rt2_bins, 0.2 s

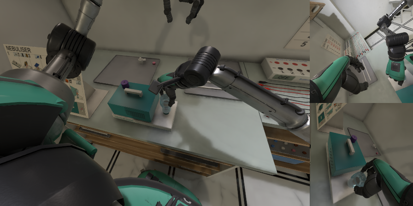R 379 174 948, -2 1 -100, 51 86 0, 28, tips 15 17 124, 15 76 125, 7 45 63, -10 43 56, -22 42 51. L 494 194 1178, -2 0 -100, -31 95 1, 38, tips 15 -20 124, 24 -73 125, 6 -73 125, -10 -40 66, -22 -39 59. Base. Head 31 46. Camera 121 42 1291, 50 36 -79, 52 -85 -6

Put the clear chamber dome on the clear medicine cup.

0 128 128 125 128 128 128 220 128 128 128 128 128 128 128 128 128 128 128 128 128 128 128 128 128 128 128 128 128 154 128 128 128 128 128 128 128 128 128 128 128 128 128 128 128 128 128 128 128 128
